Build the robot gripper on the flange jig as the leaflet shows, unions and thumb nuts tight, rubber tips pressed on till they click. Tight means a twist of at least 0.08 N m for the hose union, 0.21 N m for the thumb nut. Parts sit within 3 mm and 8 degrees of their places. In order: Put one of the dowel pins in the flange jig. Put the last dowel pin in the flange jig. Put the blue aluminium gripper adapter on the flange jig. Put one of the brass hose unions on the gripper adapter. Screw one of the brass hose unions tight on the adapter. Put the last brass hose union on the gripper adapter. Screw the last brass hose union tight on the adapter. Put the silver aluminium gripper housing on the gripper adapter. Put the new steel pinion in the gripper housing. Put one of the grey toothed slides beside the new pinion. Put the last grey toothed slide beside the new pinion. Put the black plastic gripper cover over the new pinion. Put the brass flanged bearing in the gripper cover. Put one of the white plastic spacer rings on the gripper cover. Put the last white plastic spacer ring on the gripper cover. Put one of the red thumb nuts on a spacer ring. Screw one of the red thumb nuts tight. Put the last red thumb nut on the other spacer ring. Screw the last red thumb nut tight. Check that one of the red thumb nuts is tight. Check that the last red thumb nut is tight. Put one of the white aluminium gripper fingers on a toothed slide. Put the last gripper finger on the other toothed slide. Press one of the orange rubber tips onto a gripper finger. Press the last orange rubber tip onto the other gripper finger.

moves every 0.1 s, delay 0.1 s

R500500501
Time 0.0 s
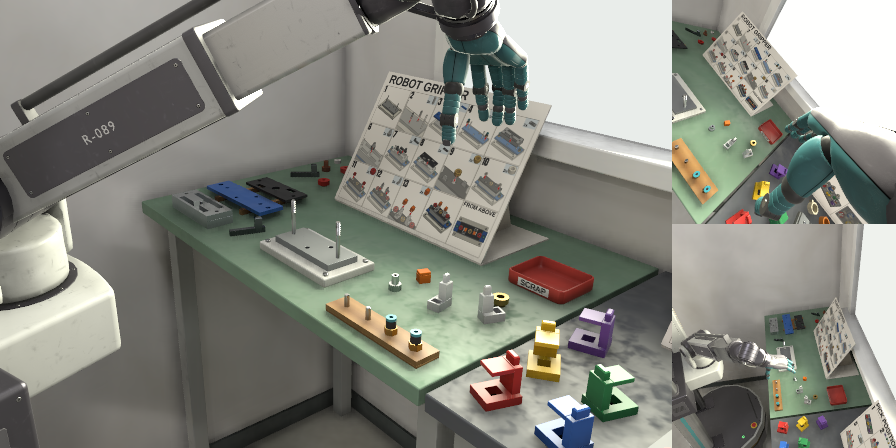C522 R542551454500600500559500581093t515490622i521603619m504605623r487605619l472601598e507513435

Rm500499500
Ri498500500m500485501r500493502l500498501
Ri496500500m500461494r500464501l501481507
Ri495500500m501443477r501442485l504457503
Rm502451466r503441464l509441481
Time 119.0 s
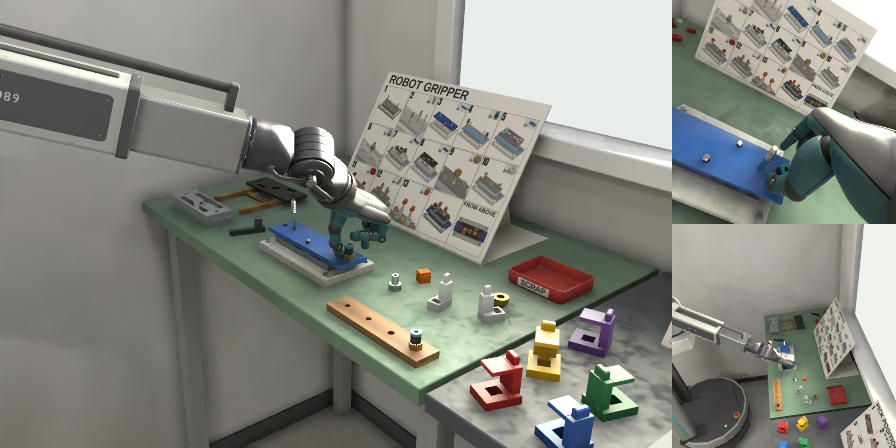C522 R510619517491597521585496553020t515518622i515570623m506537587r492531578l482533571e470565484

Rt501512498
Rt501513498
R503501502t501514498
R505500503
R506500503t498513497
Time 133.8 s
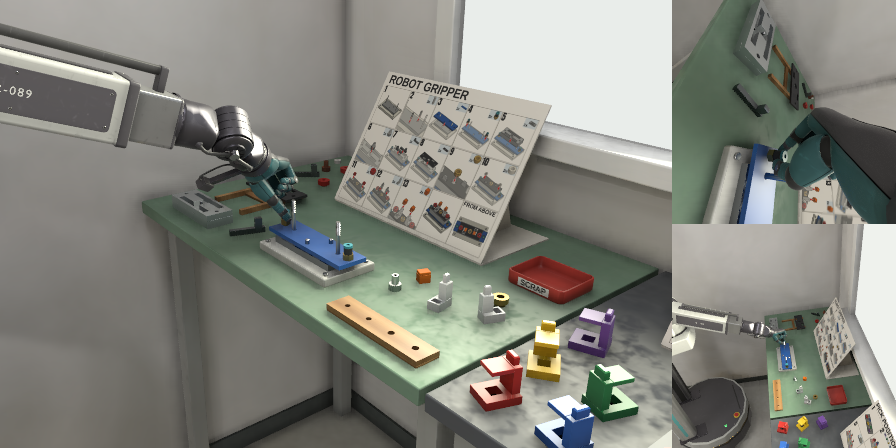C522 R479617550550587496505501600000t515538621i516562622m507533570r492528564l483531557e436563512

R500501503499529500500
R500501503499529500500
R501501503500529500500
R501501504500530499500
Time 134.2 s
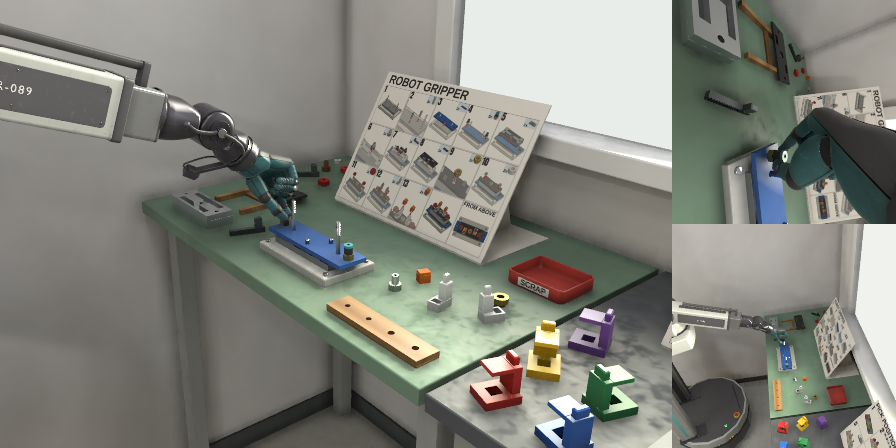C522 R479617550543587476546501589000t514537622i517561622m507533570r492528564l483531557e429563521

R502502504499534499500
R503501504499541499500
R504501503499547500500t505516494i502485496
R504501503499549500500
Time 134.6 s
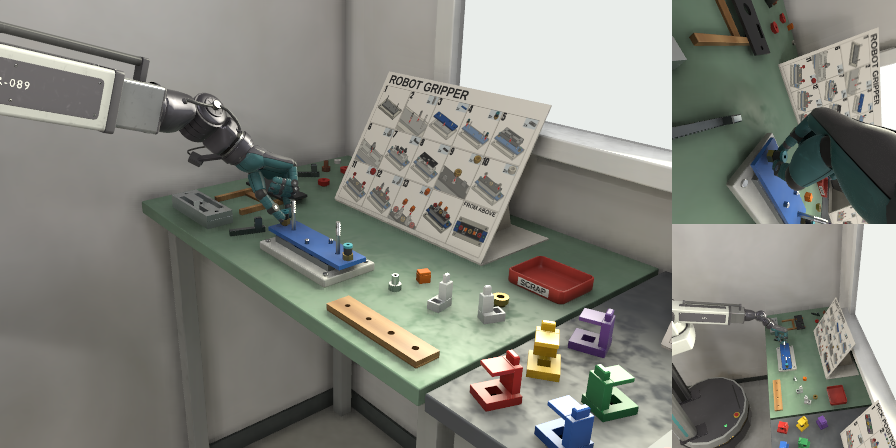C522 R479617550527587459583501556000t514537622i517561622m507533570r492528564l483531557e429564539

R504501503499548499500
R505501502499548500500
R504501501499548500500
R504501501499549501500
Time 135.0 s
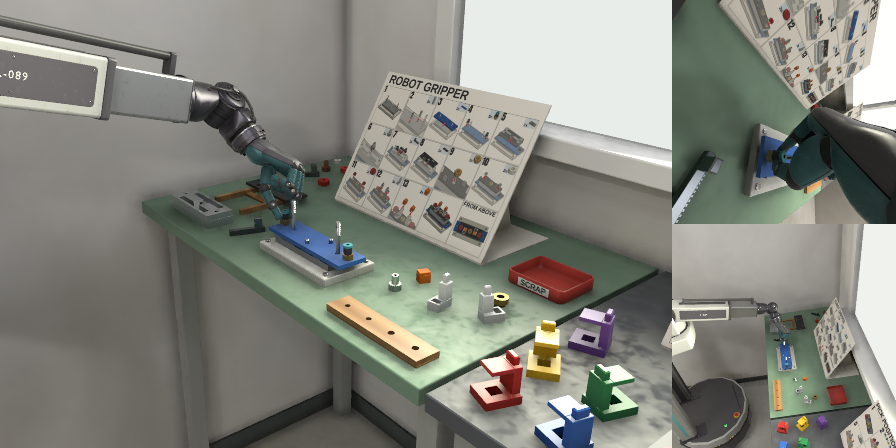C522 R479617551494587452599501489000t515537622i517561622m507533570r492528564l483531557e440565559

R504501501499538501500
R502501501499518501500
Rt505517493
R501501501499501501500
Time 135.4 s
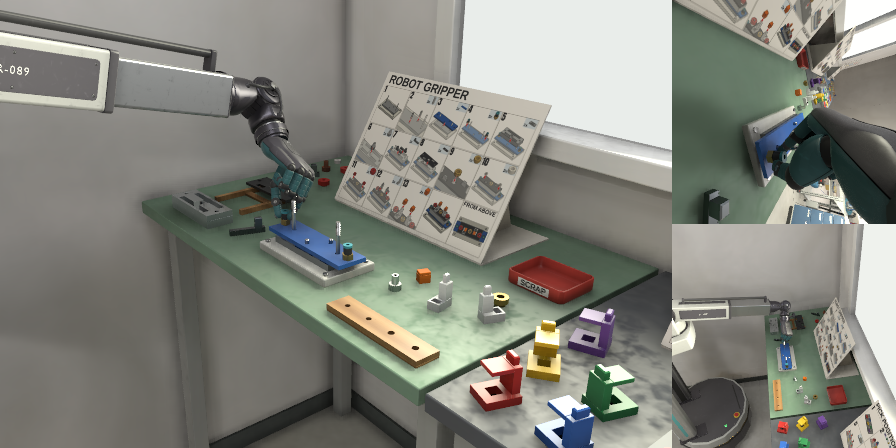C522 R479617551474587458586501449000t514537622i517561622m507533570r492528564l483531557e450565566

hold
hold
R501501501500497500500t503509497i500493498r500500499
R501500501500490499500t500499500i500499500r500500501
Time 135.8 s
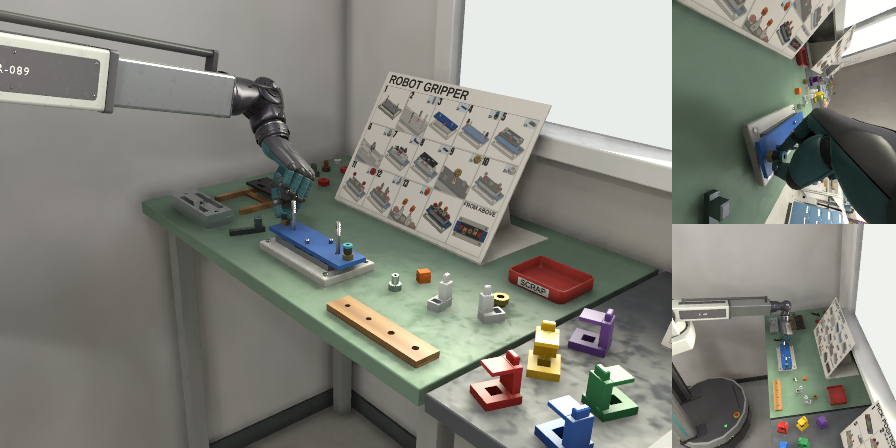C522 R479617551474587458586501449000t514537622i517561622m507533570r492528564l483531557e450565566

R499500501500474499500i500501500r499500500
R497500501500458500500r500500499
R496500499500449500500t500500499i500501500r500500499
R496500498500447500500i500501500
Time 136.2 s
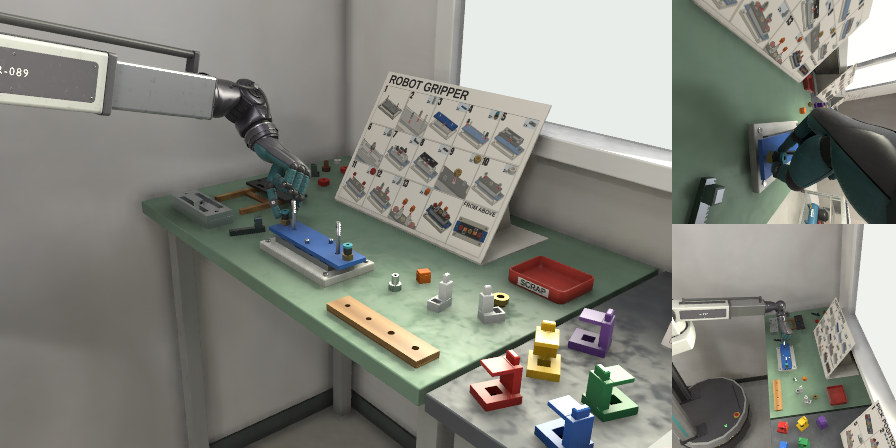C522 R479617551495587450600501492000t514534623i516563622m507533570r492528565l483531557e436565555

R497501497500448499500t500496500i500505501m500500501r500500501l500500501
R497501497501449499500t500494500i499504501m500501508r500500504l500500502
R497500497501455500500t501495500i499502500m500500509r499502509l499500509
R498500497501460501500t501498500i499499500m500502507l500500506
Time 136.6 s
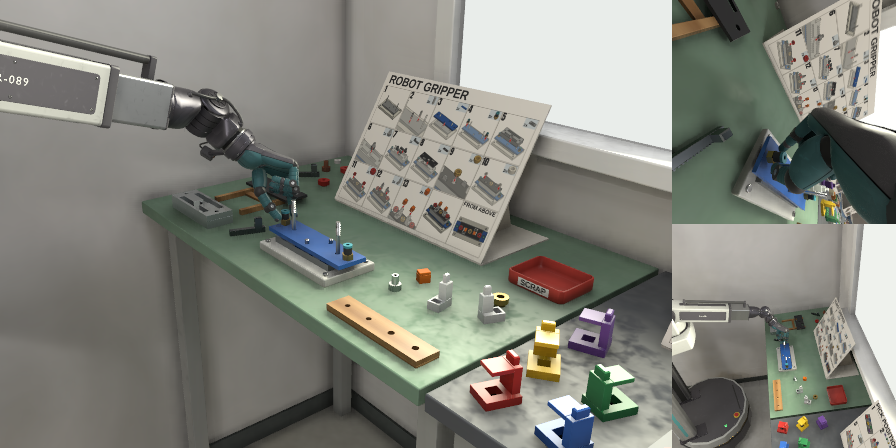C522 R479617551531586460578501562005t514530622i516567623m507533575r492528568l483531559e427564532

R499501497501464501500m500501503r499502507l500501509
R500500497501467500500t500501500m500501503r500501503l500501506
R501500497501470500500m499502507r500501503l500501502
R501501497501472500500l500501502
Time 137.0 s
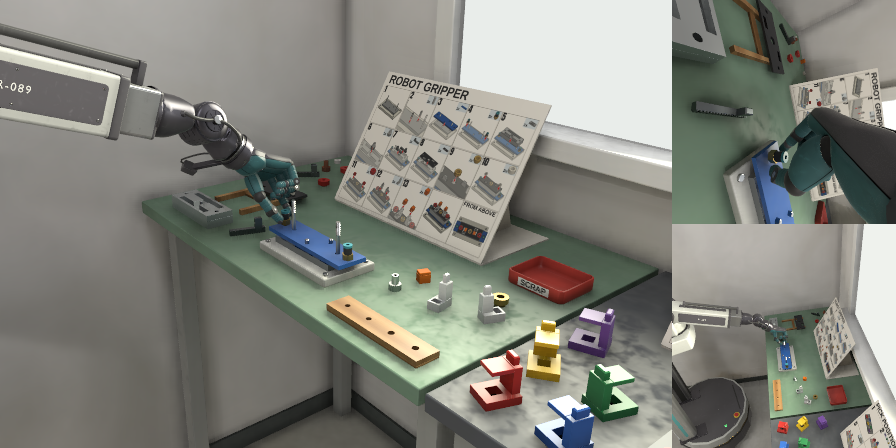C522 R478617551546586480538501593006t515529622i515566623m507534581r492531577l482531568e430563518

R501501498501470501500l500501502
R501500498501466501500
R502499498502462500500l500500502
R502499499502472500500
